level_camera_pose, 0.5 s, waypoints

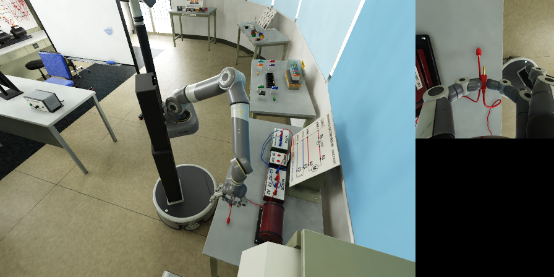R 93 950 495, -12 99 -8, -91 -8 41, 7, tips 0 -18 158, 30 95 176, 0 12 160, -30 95 177. Base. Camera 1062, -2 70 71, 100 3 0
R523738374488599492409492541007t500500500i500500500m500500500r500500500 B500500500

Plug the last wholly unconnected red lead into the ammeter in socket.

R540724395503598519416492554000t500514492m500477485
